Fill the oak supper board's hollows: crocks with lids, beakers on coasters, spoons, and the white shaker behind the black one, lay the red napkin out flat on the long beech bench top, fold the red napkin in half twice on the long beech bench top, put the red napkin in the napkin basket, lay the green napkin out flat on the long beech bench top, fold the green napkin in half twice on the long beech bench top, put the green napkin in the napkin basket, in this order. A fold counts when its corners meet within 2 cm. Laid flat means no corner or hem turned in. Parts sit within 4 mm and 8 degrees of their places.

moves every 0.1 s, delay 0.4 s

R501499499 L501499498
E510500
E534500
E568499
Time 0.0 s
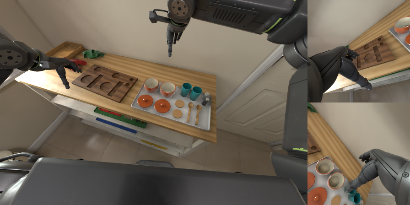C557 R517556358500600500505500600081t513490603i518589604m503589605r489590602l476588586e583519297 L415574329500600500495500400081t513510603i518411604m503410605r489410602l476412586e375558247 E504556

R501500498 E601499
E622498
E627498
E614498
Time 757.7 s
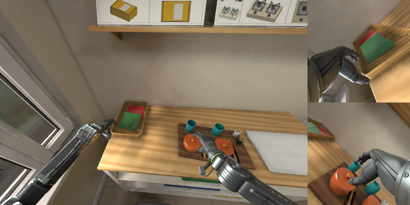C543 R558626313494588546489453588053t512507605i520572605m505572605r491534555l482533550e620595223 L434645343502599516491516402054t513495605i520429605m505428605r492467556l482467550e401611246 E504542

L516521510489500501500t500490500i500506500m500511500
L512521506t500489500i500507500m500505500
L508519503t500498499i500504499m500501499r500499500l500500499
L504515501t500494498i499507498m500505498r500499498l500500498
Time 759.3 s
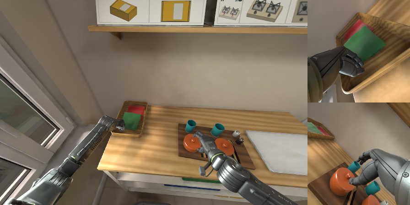C543 R558626313494588546489453588053t512507605i520572605m505572605r491534555l482533550e620595222 L444658351499600493492493401004t513469605i520453605m505452605r492467556l482467550e412614261 E504542

L500506499
L500505499
L500504499
hold
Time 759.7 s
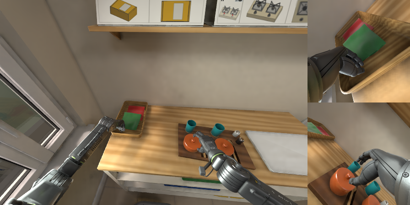C543 R558626312494588546489453588053t512507605i520572605m505572605r491534555l482533550e620595222 L443660351499600493492493401004t513469605i520453605m505452605r492467556l482467550e413614261 E504542

L499502499
L499502499
L499502499
hold
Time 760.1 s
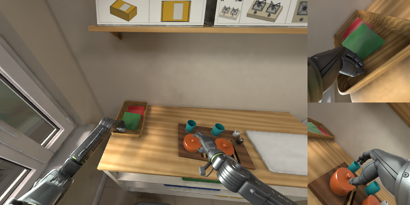C543 R558626312494588546489453588053t512507605i520572605m505572605r491534555l482533550e620595222 L443661351499600493492493401004t513469605i520453605m505452605r492467556l482467550e413615261 E504542

L500499499
Li501499500
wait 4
L499500501
L499499502
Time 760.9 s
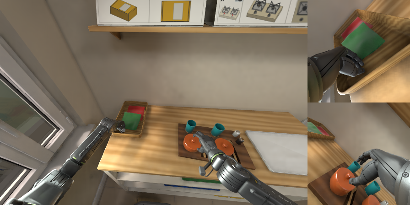C543 R558626313494588546489453588053t512507605i520572605m505572605r491534555l482533550e620595222 L443661351499600493492493401005t513469605i520452605m505452605r492467556l482467550e413615261 E504542

L500499504
L500499505
L500499505
L500499505
L500499505
L500499505
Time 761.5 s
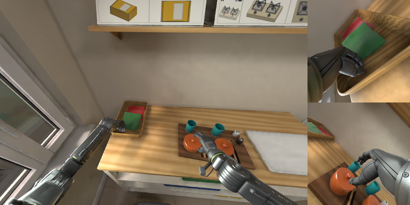C543 R558626313494588546489453588053t512507605i520572605m505572605r491534555l482533550e620595222 L443661352499600493492493401005t513469605i520452605m505452605r492467556l482467550e414615262 E504542

L500499505
L501499504
L501499504
L501500503
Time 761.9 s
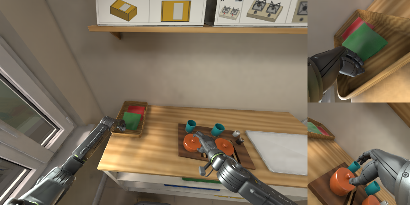C543 R558626312494588546489453588053t512507605i520572605m505572605r491534555l482533550e620595222 L443661353499600493492493401005t513469605i520452605m505452605r492467556l482467550e415614263 E504542

L500500502
hold
hold
hold
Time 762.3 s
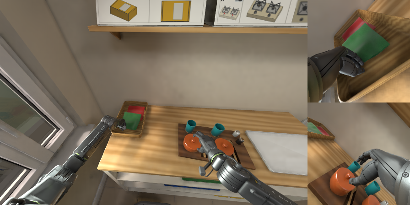C543 R558626312494588546489453588053t512507605i520572605m505572605r491534555l482533550e620595222 L444661355499600493492493401005t513469605i520452605m505452605r492467556l482467550e415614265 E504542

L500499500
L500499501
L500499502
L500499502
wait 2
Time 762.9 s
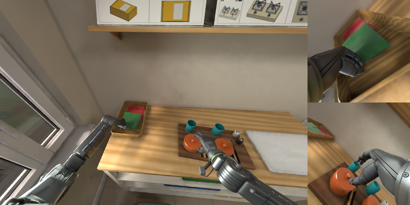C543 R558626312494588546489453588053t512507605i520572605m505572605r491534555l482533550e620595222 L444661356499600493492493401005t513469605i520452605m505453605r492467556l482467550e416614265 E504542

L500498500
L500496500
L500493500
L499490499
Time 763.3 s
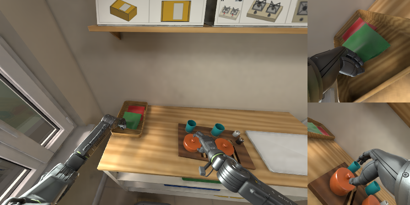C543 R557626312494588546489453588053t512507605i520572605m505572605r491534555l482533550e620595222 L444661356499600493492493401005t513469605i520452605m505453605r492467556l482467550e416614266 E504542

L499485498
L499483497
L500486497
hold
hold
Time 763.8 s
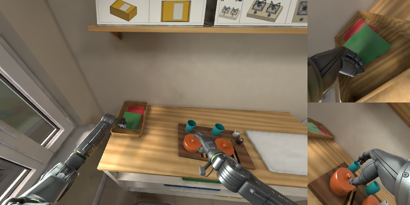C543 R557626312494588546489453588053t512507605i520572605m505572605r491534555l482533550e620595222 L444659357499600493492493401005t513469605i520452605m505453605r492467556l482467550e415613266 E504542

L499498499
hold
hold
L498496497t500501500i499499500m500499500
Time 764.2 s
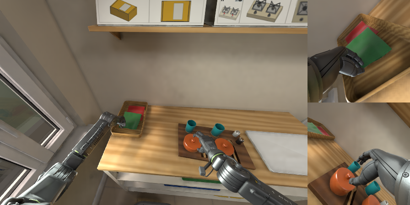C543 R558626312494588546489453588053t512507605i520572605m505572605r491534555l482533550e620595222 L444655356499600493492493401005t513469605i520452605m505453605r492467556l482467550e415613266 E504542

L497492495502500500500t500502500i499498500m500497500
L494485492503500500500t500503500i500497500m500496500
L491480488505500500500m500498500
L487479484507501499500t500507500i500493500m500494500
L482480481508501499500t500502500i500498500m500498500
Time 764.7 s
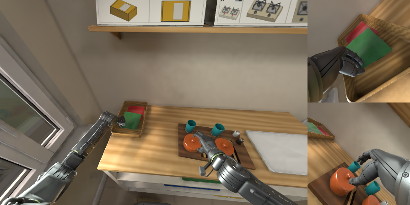C543 R558626312494588546489453588053t512507605i520572605m505572605r491534555l482533550e620595222 L443655356499600493492493401006t513470605i520452605m505452605r492467556l482467550e414613265 E504542

L479484479509501499500t500506499i500494500m500494500
L477488477510501499500t500502499i500499500m500498500
L477491477510501498500t500507500i500493500m500493500
L479491477510501498500t500503500i500498500m500498500
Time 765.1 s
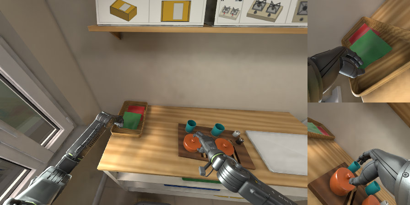C543 R557626312494588546489453588053t512507605i520572605m505572605r491534555l482533550e620595222 L441649353500600499491499400016t512475605i520446605m505447605r492467556l482467550e408612259 E504542

L482493481508501499500t500507500i500493500m500493500
L486494486506501499500t500511500i500489500m500489500
L491497491504501500500t500515500i500485500m500485500
Lt500513500i500488500m500488500
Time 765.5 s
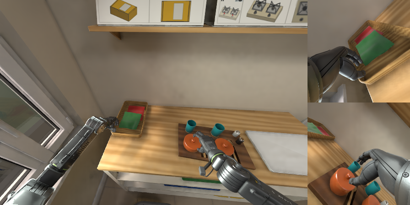C543 R558626313494588546489453588053t512507605i520572605m505572605r491534555l482533550e620595222 L434645346501600510490510401026t512480604i520442605m505441605r492467556l482467550e401610248 E504542

Li500493500
hold
hold
hold
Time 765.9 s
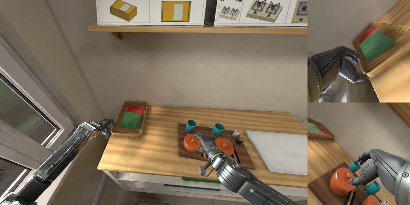C543 R558626313494588546489453588053t512507605i520572605m505572605r491534555l482533550e621595223 L430644342502599517489517402052t512493604i520428605m505428605r492467556l482467550e397608243 E504542

L502501501499500500500t500497500i500503500m500503500
L505503503497499500500t501494500i500502500m500502500r500500499
L510506507494499500500t500497500i500502500r500499500
L514509509491499501500t500494500i500506500m500506500
L516511512490499501500t500490500i500512500m500512500
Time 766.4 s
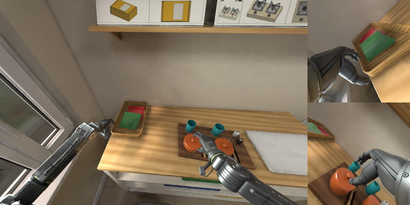C543 R558626313494588546489453588053t512507605i520572605m505572605r491534555l482533550e620595222 L429644342501599517489517402061t512498604i520424605m505425605r492467556l482467550e397608243 E504542

L518512513489499501500t500488500i500512500m500512500
L519513513488499501500t500489500i500512500m500512500
L519514513488499501500t500490500i500512500m500513500r500501500
L517516512490499501500t500490500i500512500m500513500
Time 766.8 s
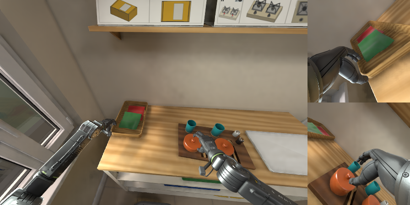C543 R558626313494588546489453588053t512507605i520572605m505572605r491534555l482533550e620595222 L433647345501600509490509401046t513490604i520432605m505432606r492466556l482467550e401610249 E504542

L514518511493500501500t500490500i500506500m500506500
L510520509t500497500i500505500m500504500
L506521507t500496500
L504518504t500497499i499503499m500504499
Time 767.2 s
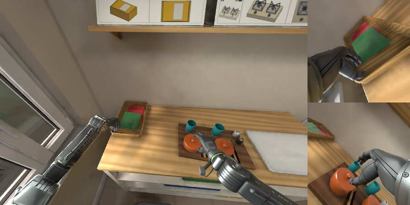C543 R558626313494588546489453588053t512507605i520572605m505572605r491534555l482533550e620595222 L438651349500600496492496400017t513477605i520447606m505448606r492466556l482467550e407612258 E504542

L502514503t501491497i499505498m500505497r500499498l500500498
Lt500499500i500501500m500501500r500499500l501500500
Li500498501m500498501
Lr500500501l500500501
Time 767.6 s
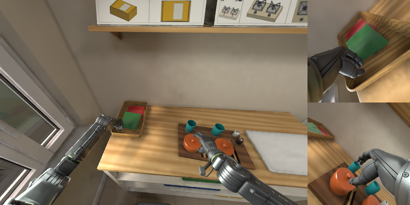C543 R558626312494588546489453588053t512507605i520572605m505572605r491534555l482533550e620595222 L441658351500600492491492401006t513471604i520452605m505452606r492467556l482467550e411613261 E504542

L500500499i500499500
hold
hold
hold
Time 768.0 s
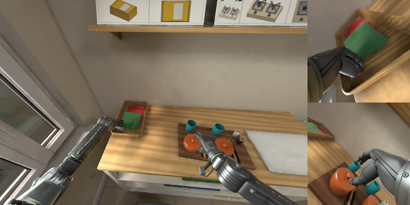C543 R558626312494588546489453588053t512507605i520572605m505572605r491534555l482533550e620595222 L441660352500600493491493401005t513469604i520452605m505452605r492466556l482467550e412614262 E504542

L499501499
L498502499
hold
L499502499
L499502499
L500502499
L500502499
